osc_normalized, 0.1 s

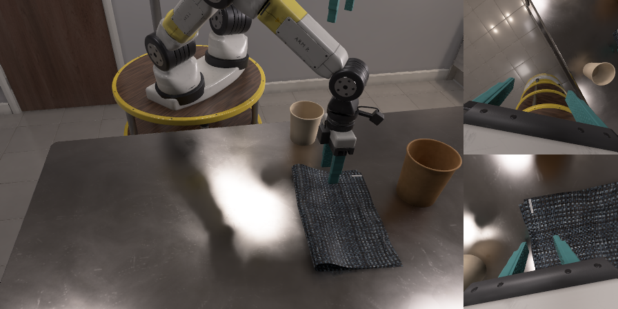R 675 -202 928, 2 -2 -100, 66 -75 2, 54. L 489 161 1195, 0 0 -100, 0 -100 0, 110. Camera 892 -911 1577, -46 61 -65, 80 60 -1

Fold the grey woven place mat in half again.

[0.000, 0.000, 0.000, 0.000, 0.000, 0.000, 0.02, 0.000, 0.000, 0.000, 0.000, 0.000, 0.000, -1.00]
